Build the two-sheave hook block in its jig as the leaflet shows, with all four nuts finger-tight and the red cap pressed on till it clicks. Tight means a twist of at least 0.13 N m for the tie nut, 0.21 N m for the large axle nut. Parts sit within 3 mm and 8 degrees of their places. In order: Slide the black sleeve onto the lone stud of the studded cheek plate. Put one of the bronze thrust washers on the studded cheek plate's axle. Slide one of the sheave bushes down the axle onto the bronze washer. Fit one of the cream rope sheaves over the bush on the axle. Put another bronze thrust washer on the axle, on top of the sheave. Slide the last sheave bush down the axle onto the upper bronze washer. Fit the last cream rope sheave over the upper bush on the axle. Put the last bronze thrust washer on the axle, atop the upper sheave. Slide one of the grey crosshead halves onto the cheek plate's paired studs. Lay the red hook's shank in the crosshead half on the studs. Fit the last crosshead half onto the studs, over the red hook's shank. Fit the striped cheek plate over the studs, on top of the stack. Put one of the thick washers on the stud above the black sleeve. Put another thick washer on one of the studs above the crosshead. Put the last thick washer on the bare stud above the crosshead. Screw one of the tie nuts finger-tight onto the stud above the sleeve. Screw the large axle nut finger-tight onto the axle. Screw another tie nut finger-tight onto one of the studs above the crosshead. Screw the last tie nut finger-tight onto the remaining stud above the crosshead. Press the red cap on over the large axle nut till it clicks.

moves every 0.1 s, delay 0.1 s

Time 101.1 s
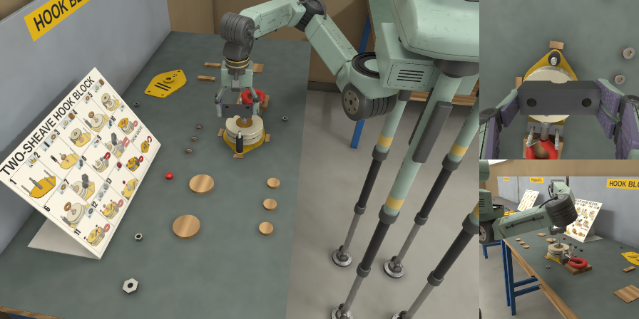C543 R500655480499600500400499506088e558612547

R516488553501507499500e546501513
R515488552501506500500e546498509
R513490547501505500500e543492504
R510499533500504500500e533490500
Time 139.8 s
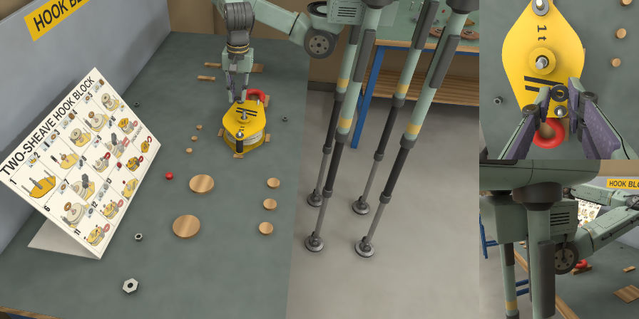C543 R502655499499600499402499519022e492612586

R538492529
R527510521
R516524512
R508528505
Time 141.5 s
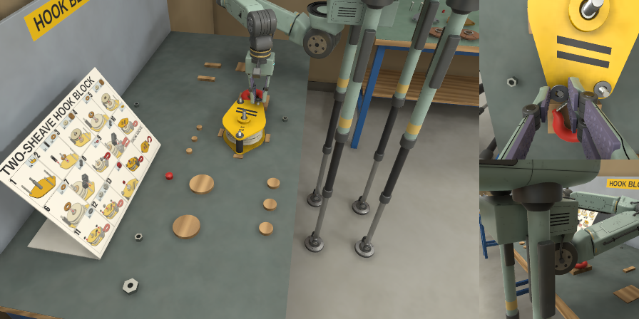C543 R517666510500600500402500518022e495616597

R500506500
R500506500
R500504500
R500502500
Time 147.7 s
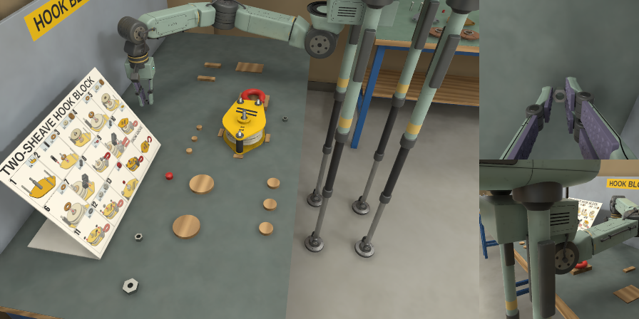C543 R423676521498600500400499497016e488626583

R545489469500464498500
R544489470500465499500
R545489470500465499500
R544489470500465499500
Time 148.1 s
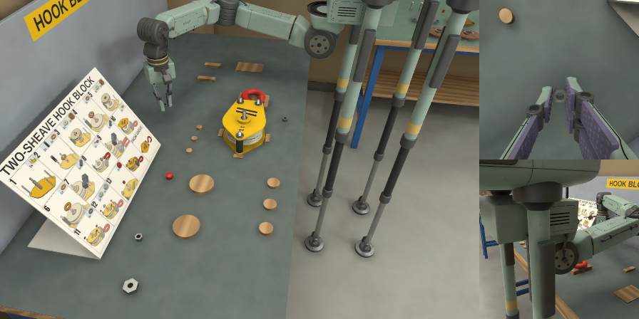C543 R441671509499600500415499447016e489624585

R543489470500466499500
R545489469500465499500
R545488469500465499500
R544488470500465499500e499492483
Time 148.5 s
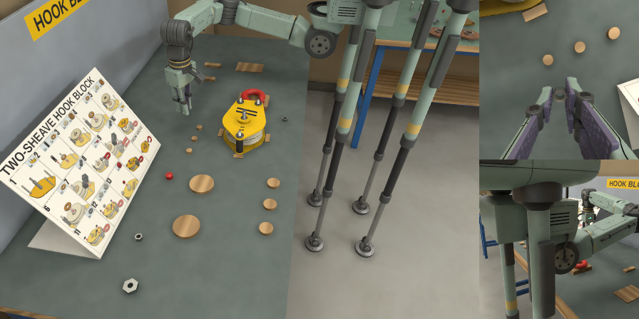C543 R460667496499600500451500413016e488622581

R544489470500465499500e501485482
R543489470500466499500
R544489469500465499500
R543490471500466499500
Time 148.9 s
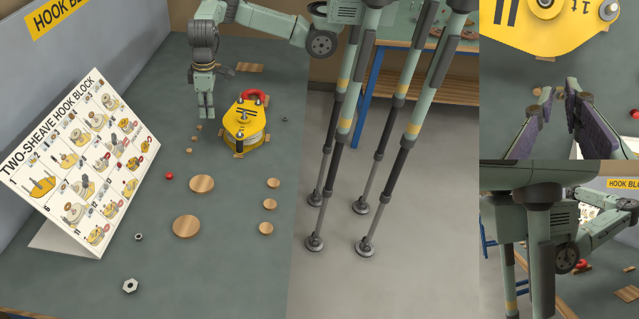C543 R479662483500600500501500400016e488617573

R544489471499466499500
R540490473500469500500
R536493476500472500500
R523503484500481500500
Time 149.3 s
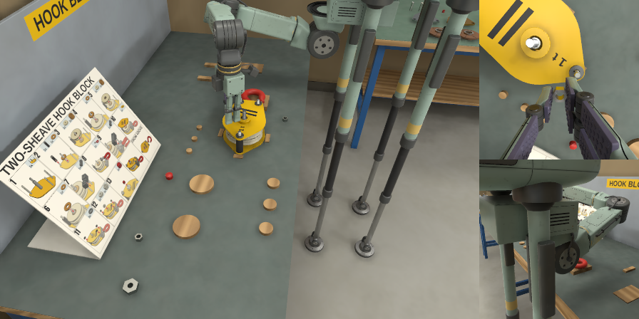C543 R496657471500600501547501412016e488616561

R512511491499490499500
R504510496499496499500
R501504499500499500500
hold
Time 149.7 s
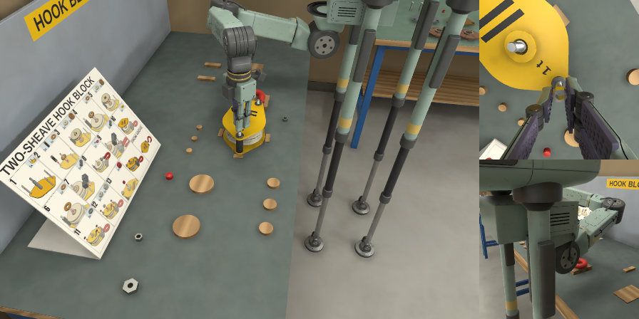C543 R501660468501600500559500419016e488618555

hold
R499501501
R499504501
R500506500
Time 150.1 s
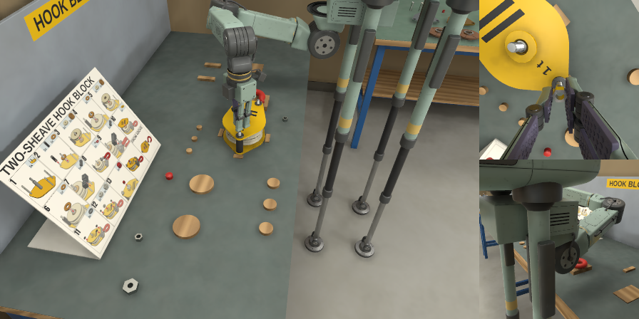C543 R501660468500600500559500419016e488618555

R500506500
R500505500
R499505501
R500506500
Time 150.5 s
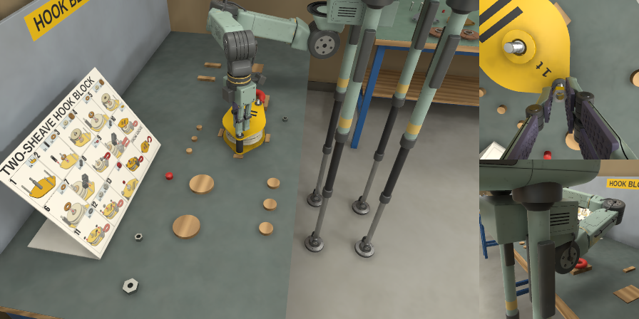C543 R501663468500600500559500419016e487619556

R500506500500499499500
R500506500
R500506500500500500500
R500506500
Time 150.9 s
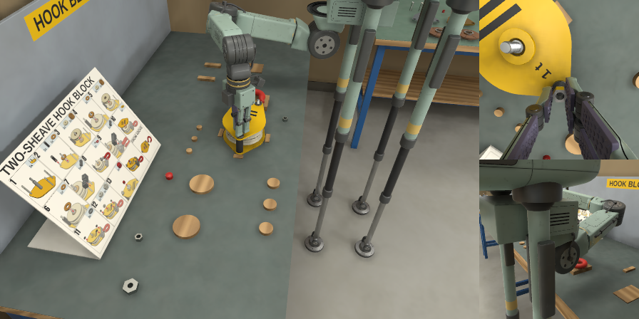C543 R501666468501600500559500420016e487620556

R500505500
hold
hold
R500501500500512500500
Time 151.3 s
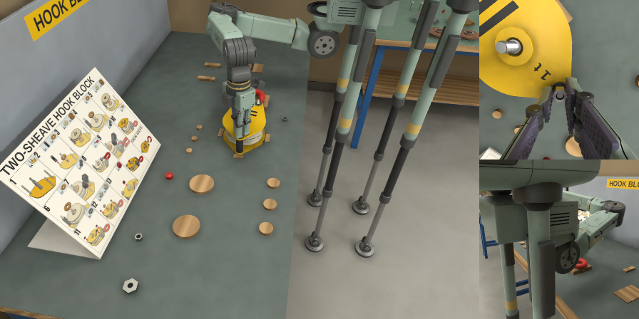C543 R501667468500600500559500419016e487621556

R500501500500525500500
R501501500500539500500
R501501500500549500500
R501501500500553500500
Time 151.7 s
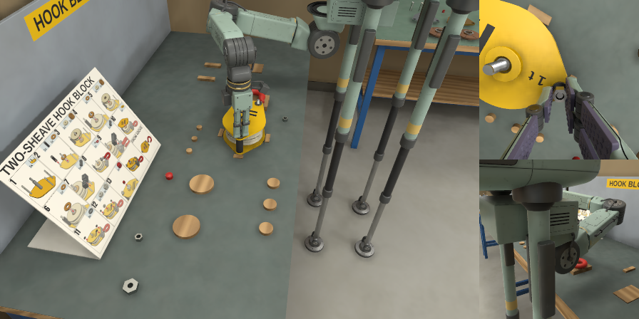C543 R501667468500600500521500402016e487619557

R501501500500555500500
R500501499500555500500
R500501499500554500500
R500501499499554500500e504489502
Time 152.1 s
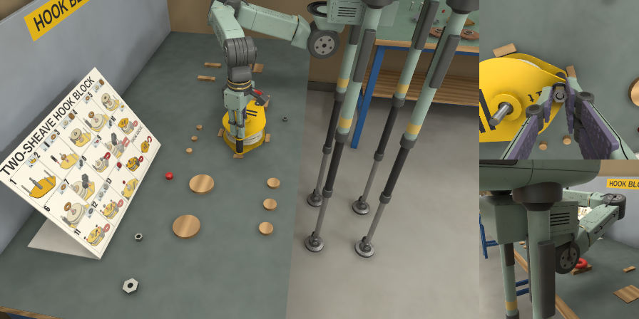C543 R501667468500600500444500417016e489613557

R500501499499555500500e500500501
R500501499500555500500
R500501499500555500500e500500499
R499501499500556500500e499502499
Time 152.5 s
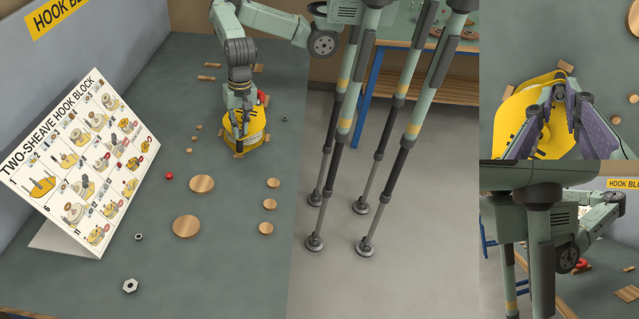C543 R501667468500600500402500482016e490610558

R499501499500556500500
R499501499500556500500e499503499
R499501499500555500500
R498501499500556500500e501498499
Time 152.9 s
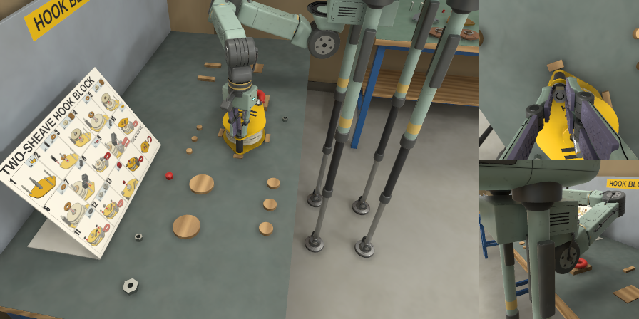C543 R501667468500600500419500559016e490610557

R499501500500555501500e499503499
R498501500500555501500
R498501500500556500500e500501499
R498501500500556500500e499502499
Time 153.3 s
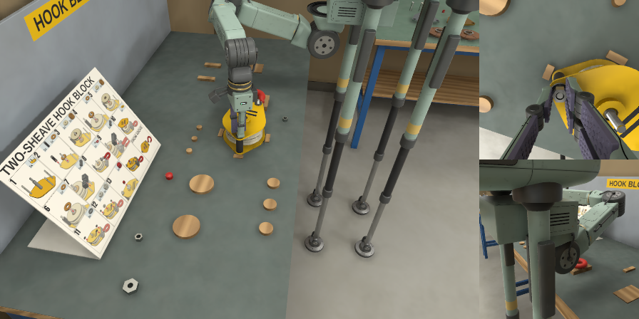C543 R501667468500600500487500599016e490610557

R499501500500554500500
R499501501500554500500e499502500
R499501501500552500500e499504500
R499501501500538500500
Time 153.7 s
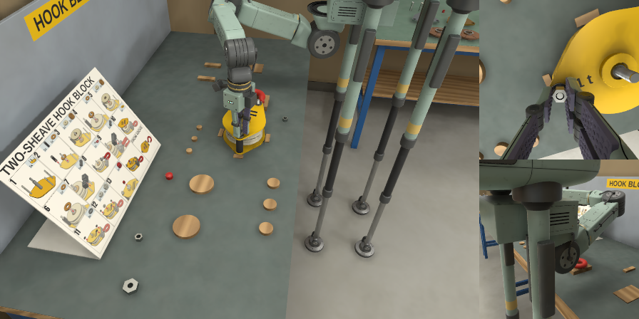C543 R501667468500600500562500578016e490610557

R499501501500522500515
R499501501500506500510
R499500500500492500500
R500500500500472500500
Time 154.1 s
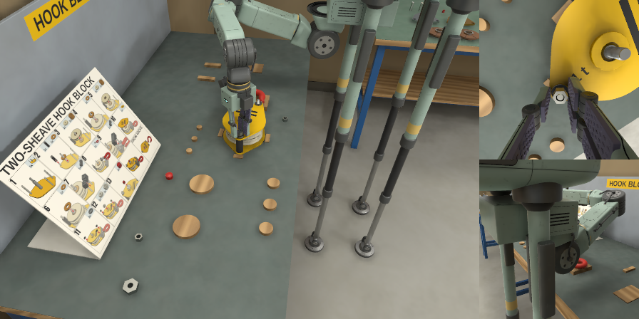C543 R501668468500600500580500560026e490609558

R501500499500454500500
R501500499500445500500e494518498
R501499500500443501500
R500500500500443501500
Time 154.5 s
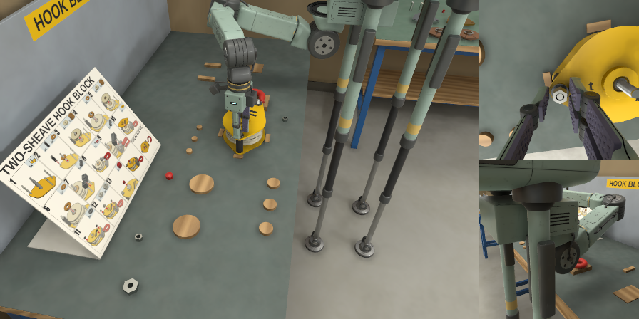C543 R501667468500600500526500597026e489614557

R500500500500443500500
R501501500501444500500
R501501499500444500500
R501500500500444500500
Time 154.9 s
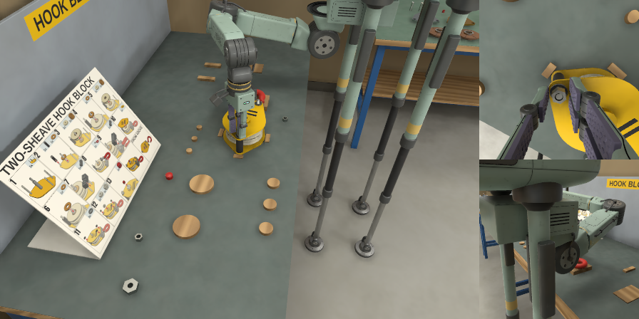C543 R501668468499600500446500584026e487619556

R500500500500443500500e500501500
R500500500500443500500
R500500500500444500500
R500500500500444500500e500499501
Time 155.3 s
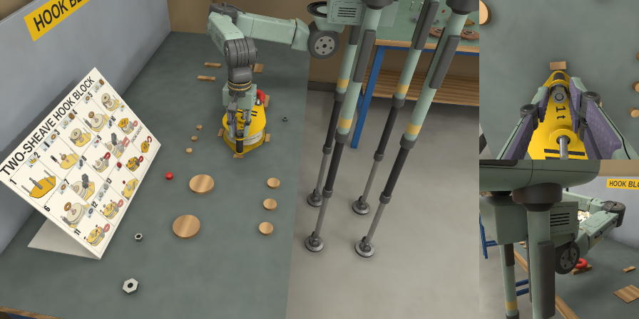C543 R501668468500600500404500527026e487622556

R500500501500445500500e501494502
R500499501500443500500
R500500500500443500500
R499501500500443500500e501497499
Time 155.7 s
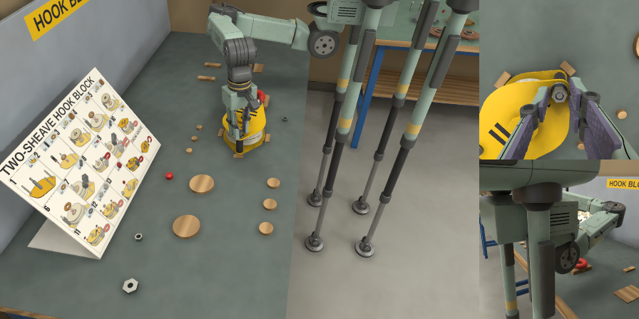C543 R501667468500600499421500439026e487622556

R500501500500443500500
R500499500500443500500
R500500500500444500500e500499499
R499500500500444500500e501493502
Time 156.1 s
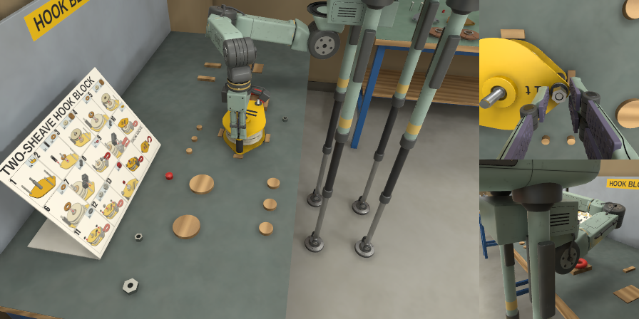C543 R501667468501600500492500400026e486623556

R500500500500445500485
R500500500500457500500
R500500500500470500500
R500500500500485500500
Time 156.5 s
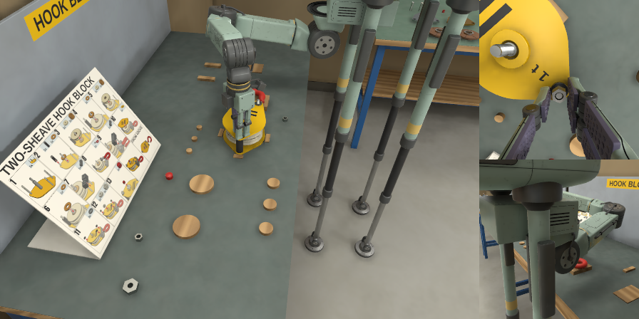C543 R501668468501600500558500419018e486623556

hold
hold
R500500501500500500493
R500500501500500500504
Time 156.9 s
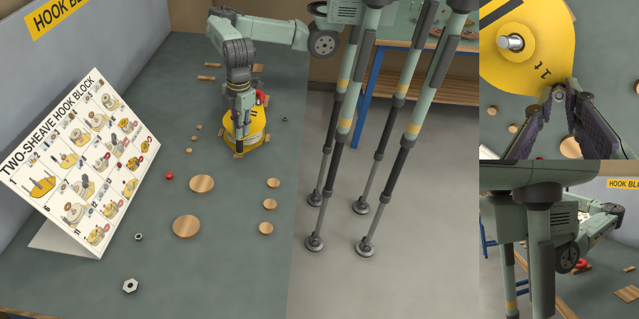C543 R501668468501600500565500424016e486624555

hold
hold
R500500500500512500500
R501500500500526500500
R501500500500539500500
